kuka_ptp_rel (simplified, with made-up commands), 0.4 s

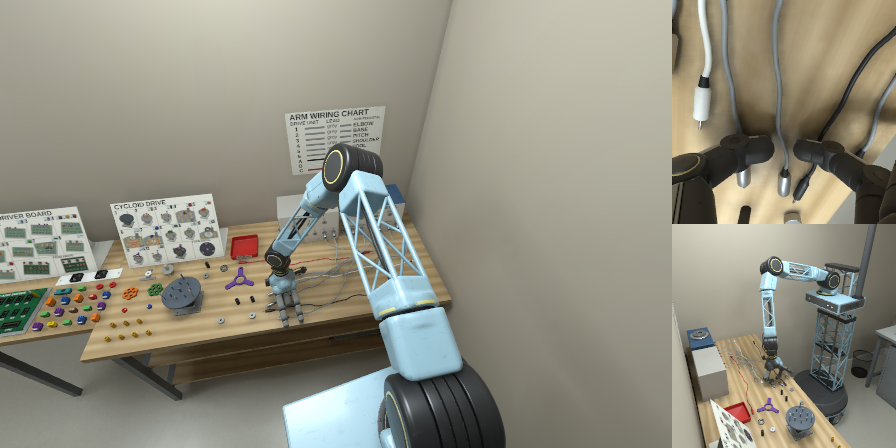R joints 7 73 29 97 -55 28 -131, 667 192 9, -6 8 -99, -99 -12 5, 18, tips 0 -22 158, 30 125 157, 0 19 160, -30 125 157. Torso joints 721. Base. Camera 17 178 1075, 67 -22 -71, -31 -95 0

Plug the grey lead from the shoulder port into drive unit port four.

PTP_REL {A1 -2.78, A2 0.30, A3 -0.22, A4 -0.46, A5 0.16, A6 -0.30, A7 2.36}
GRIP(17.7)
SET_thumb({thumb_x 0.0, thumb_y 1.2, thumb_z -1.0})
